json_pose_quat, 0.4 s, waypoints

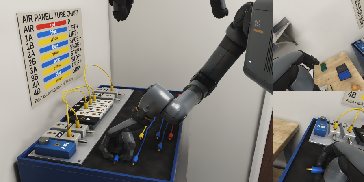R 526 29 -2, 8 40 -91, 91 -40 -9, 6, tips 18 30 107, 25 62 109, 6 44 75, -13 40 67. L 421 332 441, 0 0 -100, -100 0 0, 96, tips 17 13 122, 29 -106 123, 6 -107 125, -18 -107 121. Base. Camera 460 652 453, 1 -94 -35, -100 -1 0
{"right": {"position": [0.526, 0.029, -0.002], "rotation": [0.149, -0.823, -0.529, -0.144], "gripper": 0.006, "thumb": [0.018, 0.030, 0.107], "index": [0.025, 0.062, 0.109], "middle": [0.006, 0.044, 0.075], "ring": [-0.013, 0.040, 0.067]}, "left": {"position": [0.421, 0.332, 0.441], "rotation": [0.000, -0.707, 0.707, -0.001], "gripper": 0.096, "thumb": [0.017, 0.013, 0.122], "index": [0.029, -0.106, 0.123], "middle": [0.006, -0.107, 0.125], "ring": [-0.018, -0.107, 0.121]}, "base": [0.000, 0.000, 0.000]}

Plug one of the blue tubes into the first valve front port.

{"right": {"gripper": 0.002, "thumb": [0.017, 0.032, 0.107], "index": [0.025, 0.057, 0.109], "middle": [0.006, 0.044, 0.074], "ring": [-0.013, 0.040, 0.065]}, "left": {"position": [0.421, 0.331, 0.442], "rotation": [0.000, -0.707, 0.707, 0.001]}}
